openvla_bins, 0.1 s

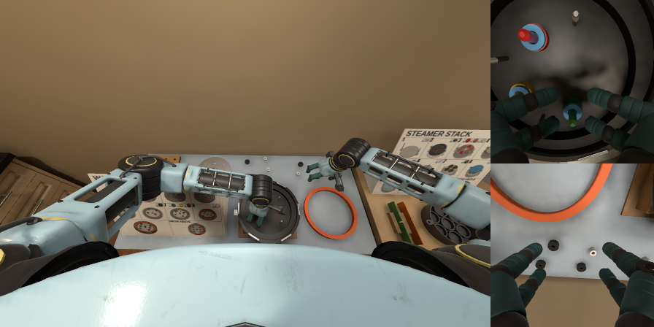R 309 46 678, 0 35 94, -100 6 -3, 70, tips 19 -43 131, 19 44 131, -19 43 131, -19 -43 131. L 61 188 649, 8 52 85, -44 78 -44, 27, tips 19 22 109, 19 -22 109, -19 -22 109, -19 22 109. Base. Head 0 60. Camera 729, 0 -49 -87

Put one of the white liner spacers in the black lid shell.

121 122 136 141 129 131 112 128 131 128 128 125 128 128 125 128 128 131 128 125 120 124 128 128 128 66 128 128 128 128 128 128 128 128 128 128 128 128 128 128 128 128 128
